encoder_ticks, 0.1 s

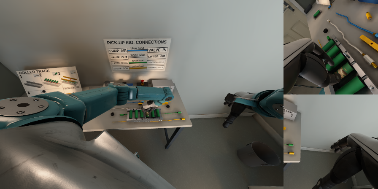R joints 70 31 -57 122 43 -107 68, 459 -114 347, 0 0 -100, 100 0 0, 96, tips 15 -12 123, 21 106 124, 4 106 125. L joints 59 19 -78 62 55 -111 172, 443 235 68, 0 0 -100, 61 -79 0, 13, tips 15 -27 124, 16 -66 125, 6 -44 74. Torso joints 412. Base. Head 35 47. Camera 102 46 668, 56 39 -73, 57 -82 0
2843,2398,1396,3431,2542,826,2820,96,15,-12,123,21,106,124,4,106,125,2716,2259,1158,2753,2679,780,4001,13,15,-27,124,16,-66,125,6,-44,74,412,0,0,2048,2447,2583

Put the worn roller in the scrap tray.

2843,2398,1396,3431,2542,826,2820,96,15,-12,123,21,106,124,4,106,125,2710,2247,1154,2728,2672,796,3992,16,15,-25,124,15,-68,125,6,-44,74,412,0,0,2048,2447,2583
